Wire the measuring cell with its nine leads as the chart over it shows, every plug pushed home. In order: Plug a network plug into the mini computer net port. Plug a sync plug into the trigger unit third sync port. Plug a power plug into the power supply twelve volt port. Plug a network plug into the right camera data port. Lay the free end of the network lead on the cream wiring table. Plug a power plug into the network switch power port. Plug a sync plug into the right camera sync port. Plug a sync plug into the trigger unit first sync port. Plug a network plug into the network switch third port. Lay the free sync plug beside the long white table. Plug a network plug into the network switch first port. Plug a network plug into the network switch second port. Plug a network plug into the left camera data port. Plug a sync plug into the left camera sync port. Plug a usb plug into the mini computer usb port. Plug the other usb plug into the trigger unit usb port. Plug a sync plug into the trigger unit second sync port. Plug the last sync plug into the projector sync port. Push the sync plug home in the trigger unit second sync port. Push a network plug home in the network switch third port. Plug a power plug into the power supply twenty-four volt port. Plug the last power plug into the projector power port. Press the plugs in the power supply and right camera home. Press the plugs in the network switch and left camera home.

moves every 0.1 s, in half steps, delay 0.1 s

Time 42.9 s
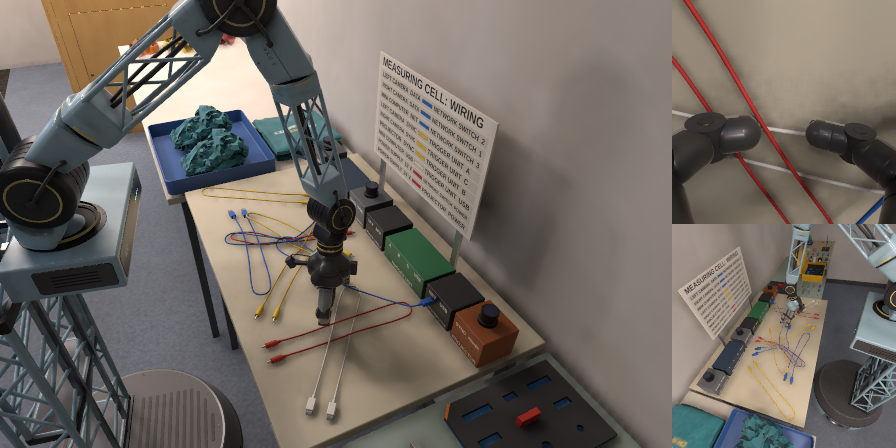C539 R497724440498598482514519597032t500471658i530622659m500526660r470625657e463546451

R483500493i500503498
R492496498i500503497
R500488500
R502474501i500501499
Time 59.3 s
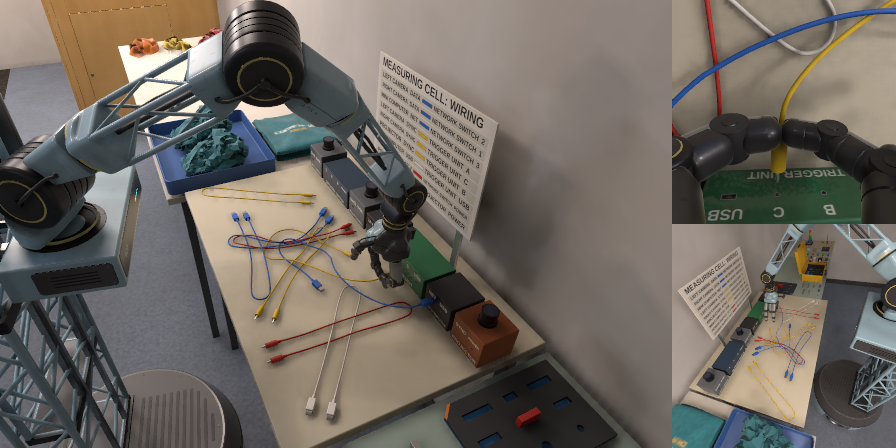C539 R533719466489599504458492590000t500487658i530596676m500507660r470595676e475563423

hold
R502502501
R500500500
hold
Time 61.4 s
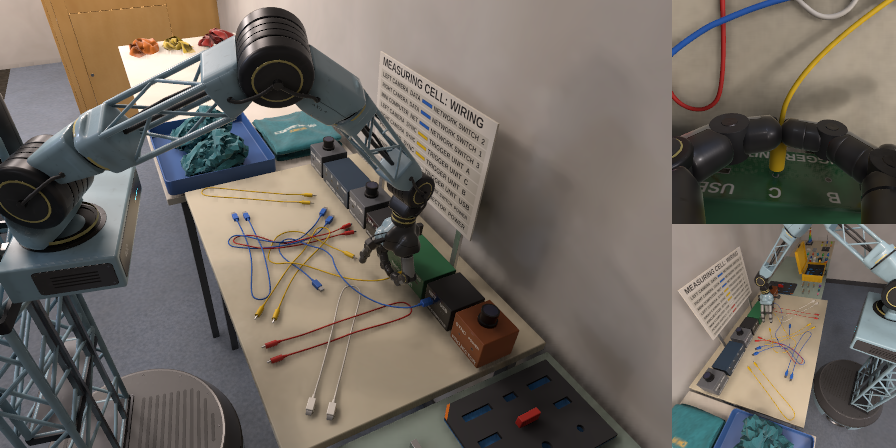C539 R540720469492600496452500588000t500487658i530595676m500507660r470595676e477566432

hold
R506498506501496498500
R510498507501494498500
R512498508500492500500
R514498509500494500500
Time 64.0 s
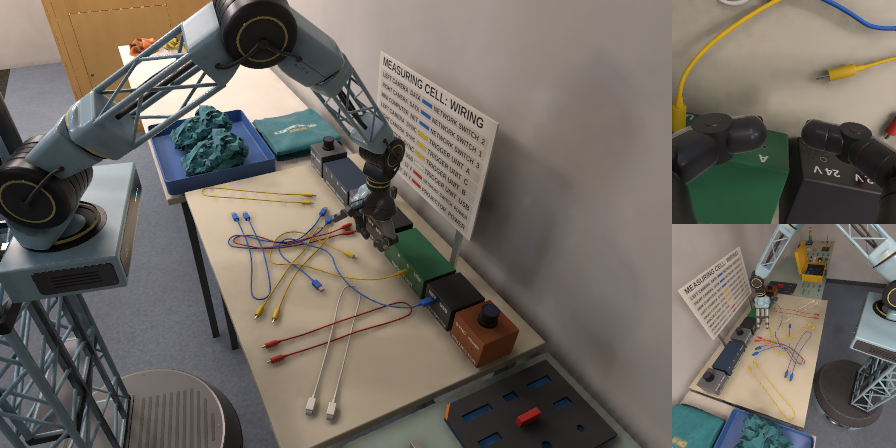C539 R526708493497600498440500580027t500474658i530625657m500524660r470623659e470554441

R440502609503490497500
R442506605503492497500
R447512594503492497500
R460526573
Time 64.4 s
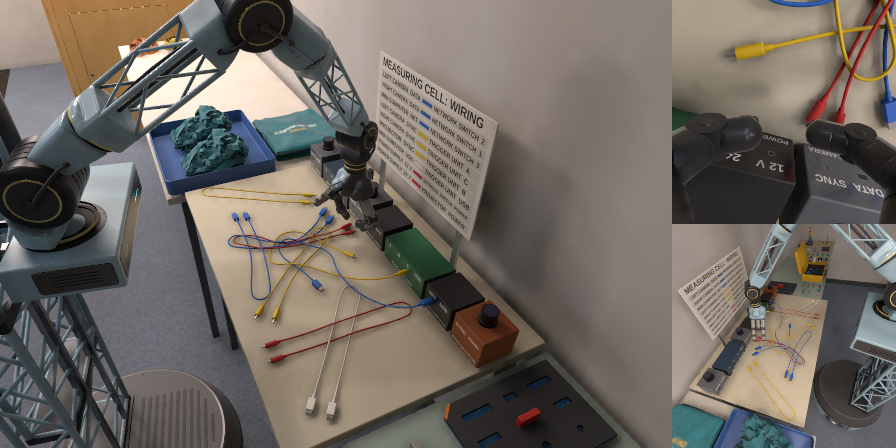C539 R514709515500600499435500576031t500472658i530625657m500526660r470623659e466552455

R474540549
R489542522502498501500
R498530508
R501514498
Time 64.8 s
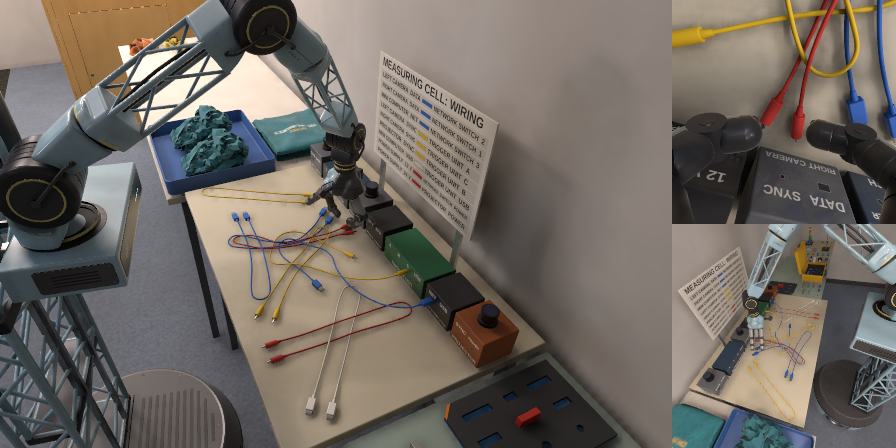C539 R509717524500600500433500574031t500472658i530625657m500526660r470623659e466557465

hold
hold
hold
R499510497502508501500t500504500m500498500r500502498
R499522496503516503500t500507500m500495500
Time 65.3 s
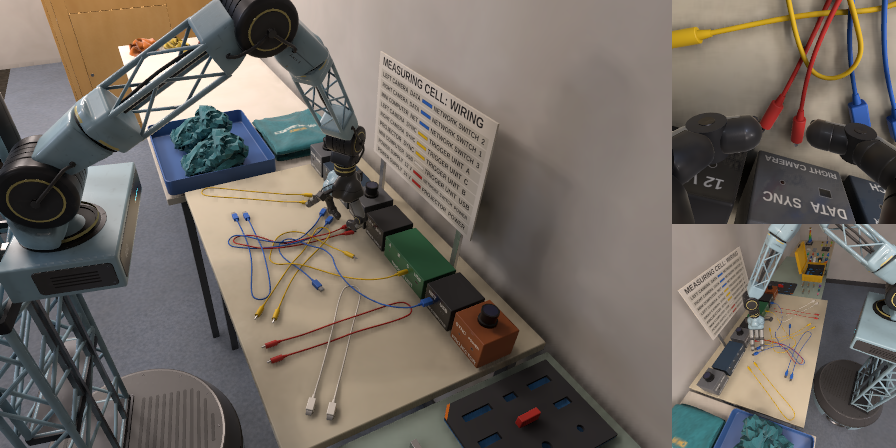C539 R509718523500600501433500574031t500472658i530625657m500526660r470623659e467558465

R495532494506524506500
R496534492508528507500t500504500m500495500
R494534492509526505500t500502500m500495500
R497530497507518504500t500502500
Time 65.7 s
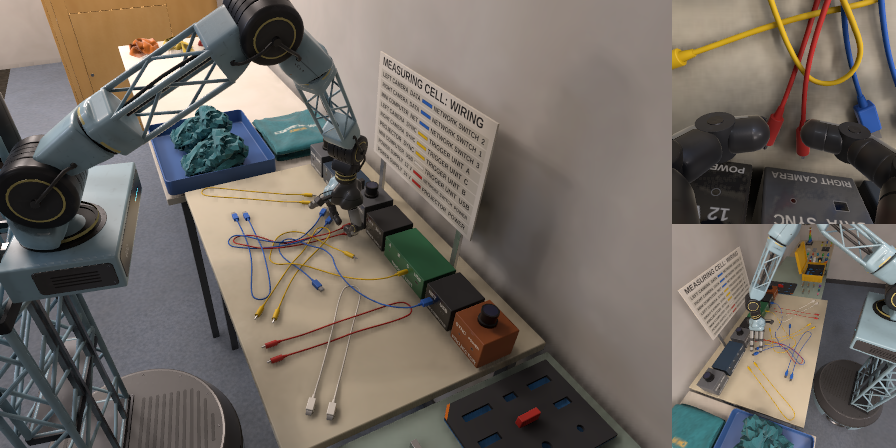C539 R508723522497600504445495584021t500478658i530625657m500522660r470622659e470561464

R498522499504510501500t500502500m500497500
R500516500t500500499i500499501m500497498r500502498
Rt500500499i500499500m500499500r500503497
Rm500498499
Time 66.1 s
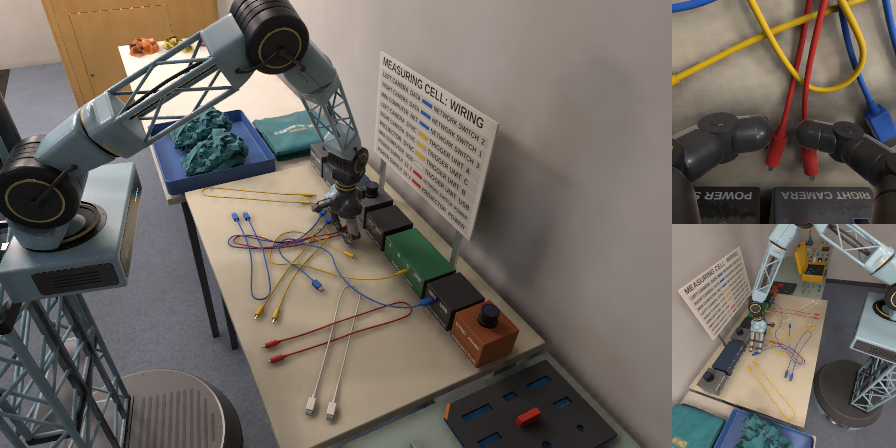C539 R508728522496600508453491588015t500479658i530625657m500518660r470622660e472565463

Rt500503499i500498502m500495499r500501499
Rt500505498i500496504m500492497r500496504
Rt500506498i500494505m500490496r500492506
Rt500506497i500491507m500492496r500491507
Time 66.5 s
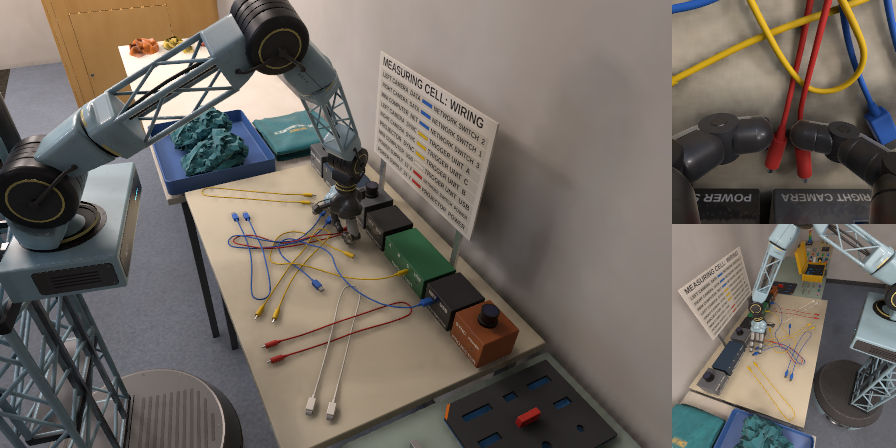C539 R508729522496600508453491588009t500481657i530620661m500513658r470620661e472565463

Rt500506499i500492506m500494498r500492506
Rt500506498i500494504m500495498r500492505
Ri500496503m500494499r500495503
R500498500t500506497i500496502r500496502
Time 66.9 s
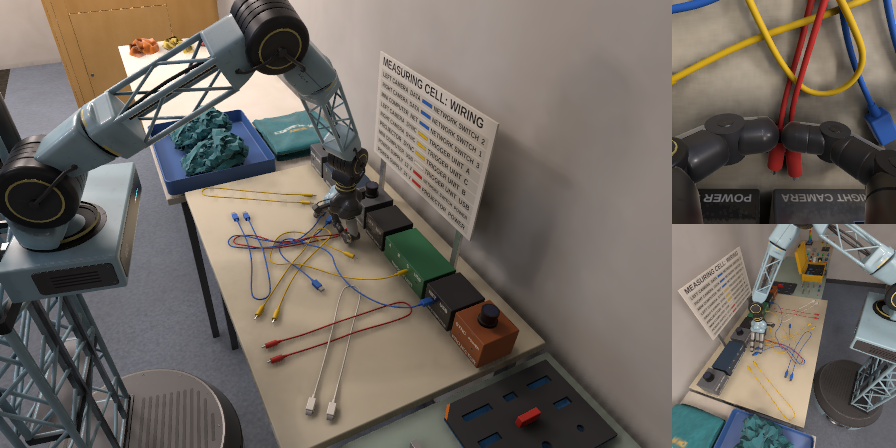C539 R508729522496600508453491588000t500484657i530611668m500508656r470610669e472565463

R500494500t500506497i500496503m500493498r500494503
R500488500t500507497i500498501r500493504
R501480498i500497502m500492497r500493504
R501474498t500508496i500500499r500494503
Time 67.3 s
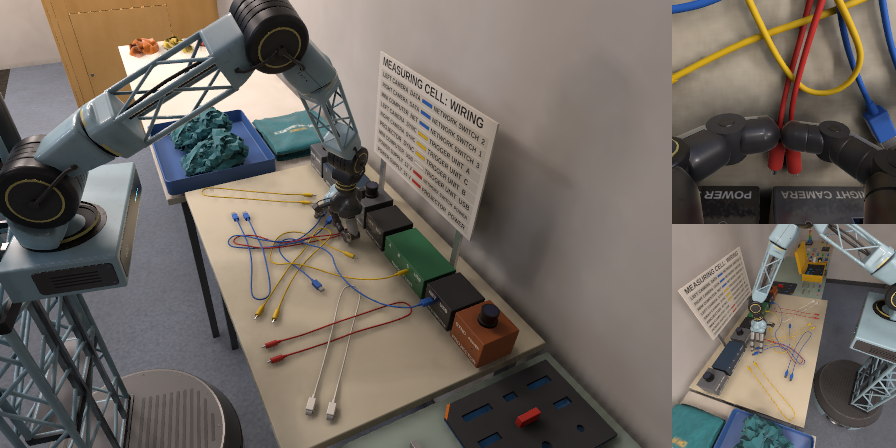C539 R508728522497600508453491588000t500485658i530608671m500508657r470603673e472564463

R500470500
R500474500
Rm500491496r500498501
hold
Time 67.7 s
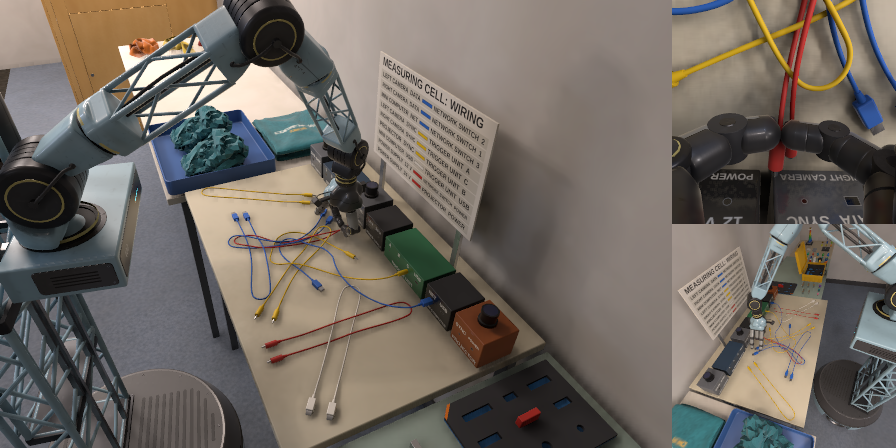C539 R508722522497600508453491588000t500485658i530602674m500508658r470597676e470560461

hold
hold
R500488500499500502500
R499478497
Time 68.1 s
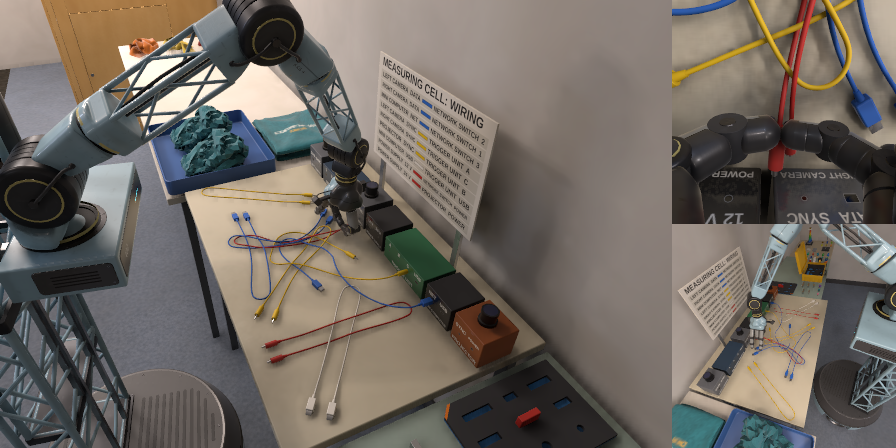C539 R508722522497600508453491588000t500485658i530602674m500508658r470596676e470560461

R499464483497500503500
R498460468494500506500
R507478456493500508500
R518506455495502509500
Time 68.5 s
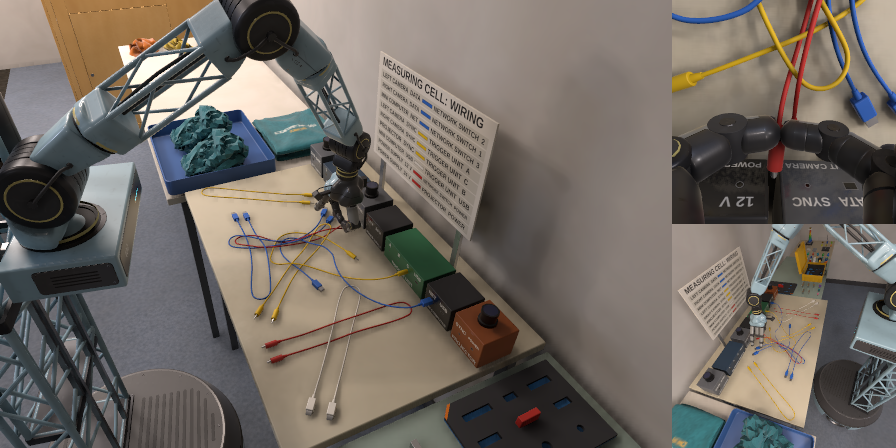C539 R508716519494600506453492588000t500485658i530602674m500507658r470596676e468556458

R529524475496502507500
R534524498496500505500
R526518510
R518512508
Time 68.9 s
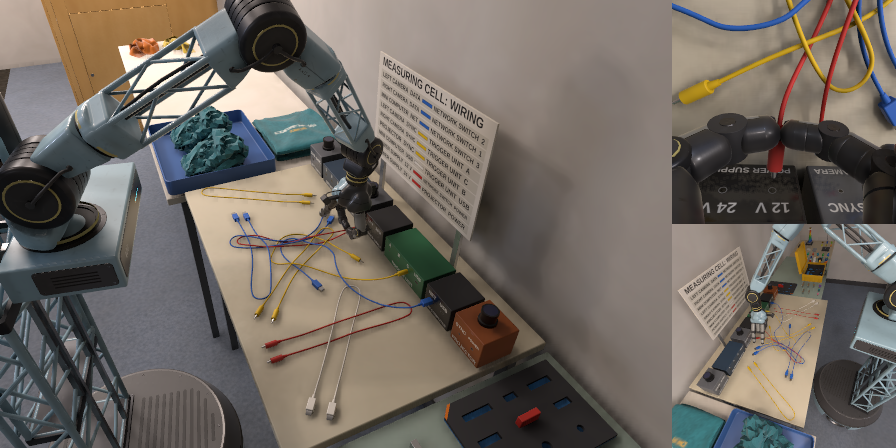C539 R512718514489599503454493589000t500485658i530602674m500507658r470596676e472561455

hold
hold
R500500500
hold
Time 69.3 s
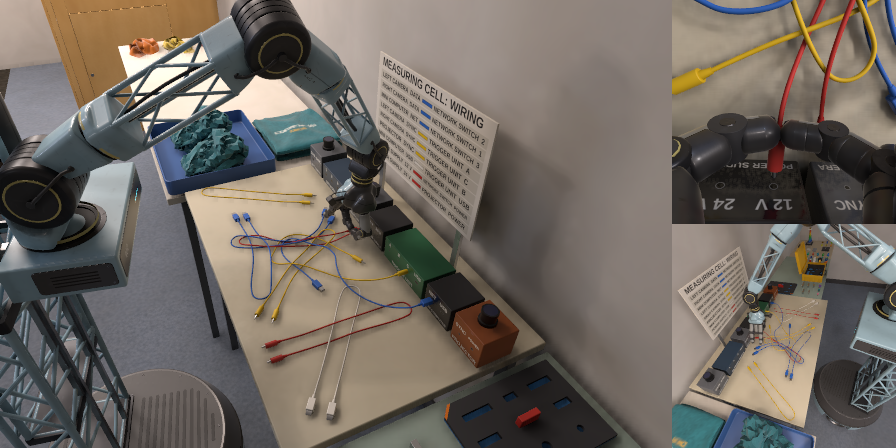C539 R515720515489599502454493588000t500485658i530602674m500507658r470596676e473564455

R502500501
R508500502500496500500
R513498504500494500500
R513500504500494500500
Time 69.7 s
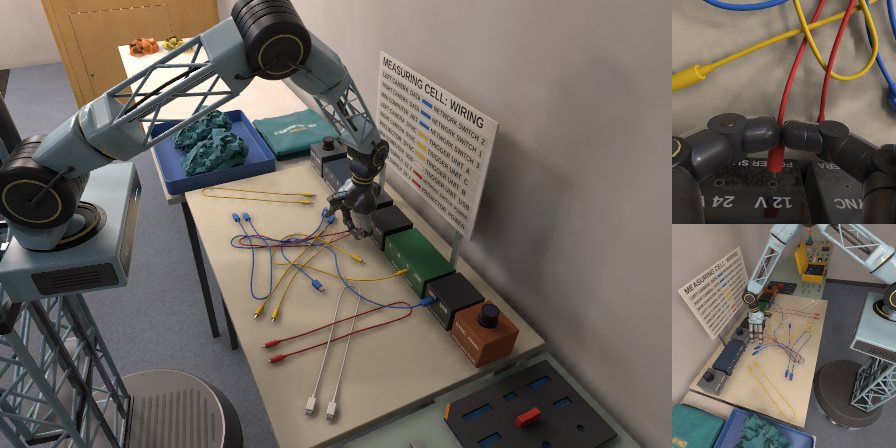C539 R516720515489599502452493588000t500485658i530602674m500507658r470596676e474564455

R508502502
R506504502
R506504502
R508502502
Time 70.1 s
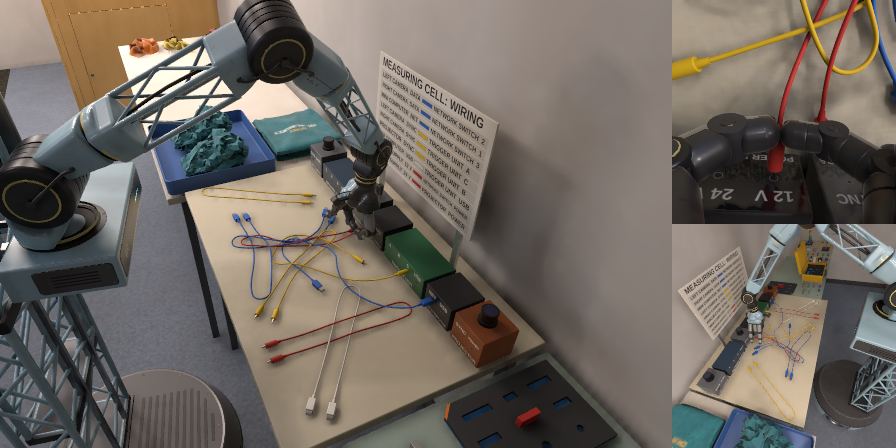C539 R518721516489599502451493587000t500485658i530602674m500507658r470596676e474566456

R505500504501498498500
R506496502
R506494502500498500500
R508494502
